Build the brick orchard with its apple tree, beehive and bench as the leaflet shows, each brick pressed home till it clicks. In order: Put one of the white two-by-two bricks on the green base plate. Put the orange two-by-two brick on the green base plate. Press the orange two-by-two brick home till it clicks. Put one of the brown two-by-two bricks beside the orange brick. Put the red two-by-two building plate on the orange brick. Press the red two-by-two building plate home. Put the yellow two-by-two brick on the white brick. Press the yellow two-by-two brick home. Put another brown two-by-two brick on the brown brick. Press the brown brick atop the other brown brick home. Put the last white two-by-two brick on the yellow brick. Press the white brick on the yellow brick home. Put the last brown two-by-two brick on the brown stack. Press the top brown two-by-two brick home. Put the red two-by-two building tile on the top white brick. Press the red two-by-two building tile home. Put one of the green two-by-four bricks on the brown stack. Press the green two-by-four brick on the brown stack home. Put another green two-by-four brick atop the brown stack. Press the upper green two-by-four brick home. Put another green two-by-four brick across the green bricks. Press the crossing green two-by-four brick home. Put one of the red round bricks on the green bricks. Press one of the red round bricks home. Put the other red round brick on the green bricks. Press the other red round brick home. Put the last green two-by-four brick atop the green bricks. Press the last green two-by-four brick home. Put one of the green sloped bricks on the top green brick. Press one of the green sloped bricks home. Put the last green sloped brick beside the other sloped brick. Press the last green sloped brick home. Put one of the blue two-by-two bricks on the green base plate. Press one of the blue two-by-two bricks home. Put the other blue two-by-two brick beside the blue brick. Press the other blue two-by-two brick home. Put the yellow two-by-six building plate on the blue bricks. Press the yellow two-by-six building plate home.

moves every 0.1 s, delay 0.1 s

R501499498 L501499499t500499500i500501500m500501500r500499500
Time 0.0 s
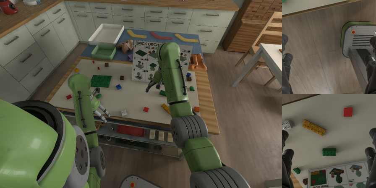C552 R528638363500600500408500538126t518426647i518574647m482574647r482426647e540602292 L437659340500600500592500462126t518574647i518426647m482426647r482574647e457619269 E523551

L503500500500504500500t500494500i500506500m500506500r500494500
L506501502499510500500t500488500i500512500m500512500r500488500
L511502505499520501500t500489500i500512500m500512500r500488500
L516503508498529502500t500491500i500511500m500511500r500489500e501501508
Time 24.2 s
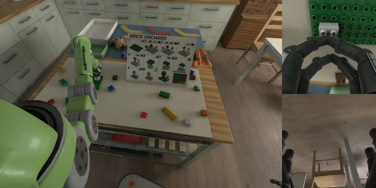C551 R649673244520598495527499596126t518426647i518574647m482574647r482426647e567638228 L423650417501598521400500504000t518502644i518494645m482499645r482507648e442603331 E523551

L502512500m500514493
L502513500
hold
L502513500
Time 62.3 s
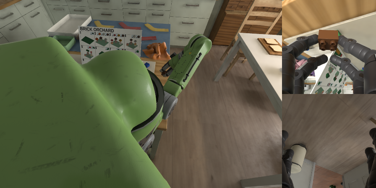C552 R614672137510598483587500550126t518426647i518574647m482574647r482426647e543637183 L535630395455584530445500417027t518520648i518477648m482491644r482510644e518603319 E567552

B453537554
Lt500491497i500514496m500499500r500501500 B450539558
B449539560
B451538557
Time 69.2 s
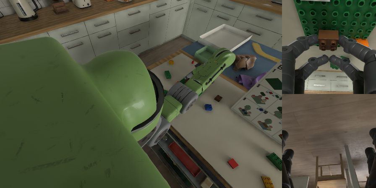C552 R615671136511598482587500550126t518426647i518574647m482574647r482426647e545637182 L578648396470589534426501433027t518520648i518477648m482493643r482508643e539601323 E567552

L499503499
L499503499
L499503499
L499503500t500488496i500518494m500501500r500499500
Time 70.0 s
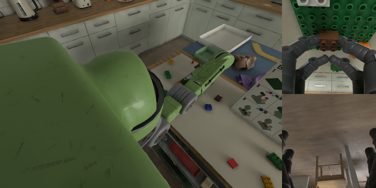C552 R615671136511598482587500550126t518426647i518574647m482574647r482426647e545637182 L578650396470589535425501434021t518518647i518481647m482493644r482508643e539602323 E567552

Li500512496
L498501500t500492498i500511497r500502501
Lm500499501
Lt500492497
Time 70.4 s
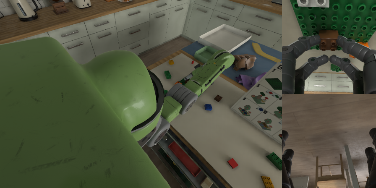C552 R615671136511598482587500550126t518426647i518574647m482574647r482426647e545637182 L578650396470589535425501434022t518517647i518480647m482492644r482509644e539602323 E567552

hold
Lt500493497i500511497m500499500r500501500
Lt500494498i500510497m500498500
L499500500t500493498i500512497m500500499r500499500
Lm500501500r500499500
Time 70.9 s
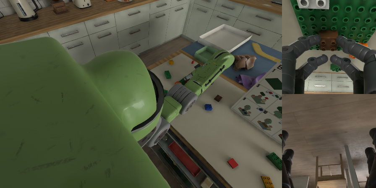C552 R615671136511598482587500550126t518426647i518574647m482574647r482426647e545637182 L578650396470589535425501434022t518517647i518480647m482490644r482510644e539601323 E567552

hold
hold
hold
hold
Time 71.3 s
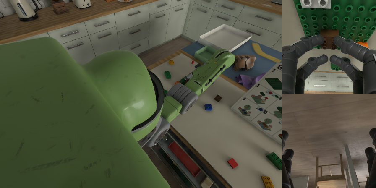C552 R615671137511598482587500550126t518426647i518574647m482574647r482426647e545637183 L578649396470589535425501434014t518514646i518484647m482491644r482509644e539601324 E567552

Lt500496499
Lt500499499i500504498m500497500r500503500
L497505501t500506501i500496500m500489502r500510502
Lt500512501i500489500m500483502r500516502
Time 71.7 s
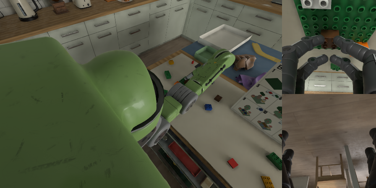C552 R615671137511598482587500550126t518426647i518574647m482574647r482426647e545637182 L578649396471589535425501434014t518514646i518485646m482490645r482511644e539601324 E567552

Lt500512501i500489501m500485502r500515502
L497504501t501511501i500491501
Lt501504500i500496500
Lm500498500
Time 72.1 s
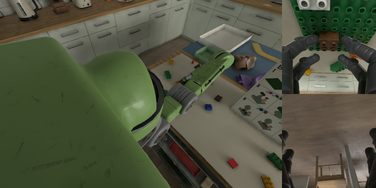C552 R615671136511598482587500550126t518426647i518574647m482574647r482426647e545637182 L577651396470589534425500434036t518526647i518475647m482475647r482526646e539602323 E567552

hold
L498494500
L497490502499500499500t500499500i500501500m500502500r500498500
L495488506497499498500t500495500i500504500m500505500r500495500
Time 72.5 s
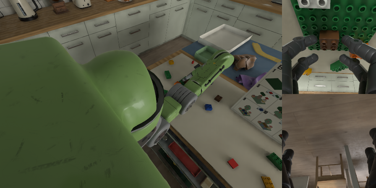C552 R615671136511598482587500550126t518426647i518574647m482574647r482426647e545637182 L577649397470589535425501434039t519527646i518473646m482473647r482527647e539601324 E567552

L494488508496499497500m500505500
L495491506t500495500i500504500m500505500r500495500
Lt500495500i500504500m500505500r500495500
Li500504500
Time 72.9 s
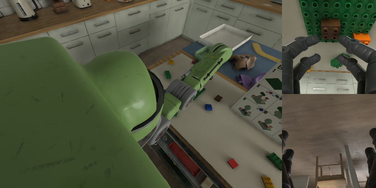C552 R615671136511598482587500550126t518426647i518574647m482574647r482426647e545637182 L576645399472591531426500433030t519522646i518477646m482478647r482522647e538598326 E567552

Lt500496500i500504500m500504500r500495500
Lt500495500i500504500m500505500r500495500
Li500504500m500505500r500495500
Lt500495500i500504500m500505500r500495500
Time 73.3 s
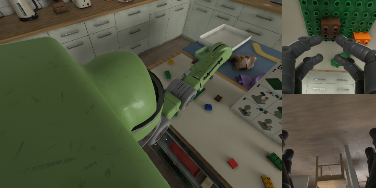C552 R615671136511598482587500550126t518426647i518574647m482574647r482426647e545637182 L575645399472591531426500433018t519516646i518482646m482484647r482516647e538598326 E567552

Lt500496500i500504500m500505500r500495500
Lt500496500i500504500m500506500r500495500
Lt500495500i500504500m500506500r500495500
Li500504500m500506500r500495500
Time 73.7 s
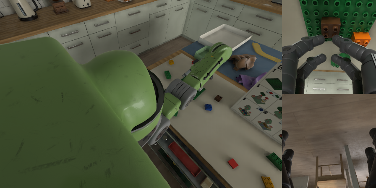C552 R615671136511598482587500550126t518426647i518574647m482574647r482426647e545637182 L575645399472591531426500433008t519511646i518486646m482490647r482510647e538598326 E567552

Lt500495500i500504500m500505500r500495500
Lt500496500i500504500r500496500
Li500504500
L499501499i500505500
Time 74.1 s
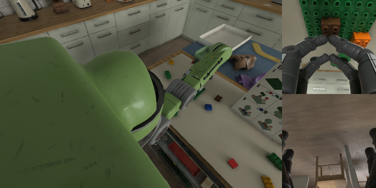C552 R615671136511598482587500550126t518426647i518574647m482574647r482426647e545637182 L575645399472591531426500433000t519505647i518491647m482493648r482507648e538598326 E567552

L499503499i500505500r500497499
L499506499t499496499i500505498m500508497r500492497
L499507500t499492496i500509495m500513494r500487494
L499508500t500489495i500513493m500516492r500484492
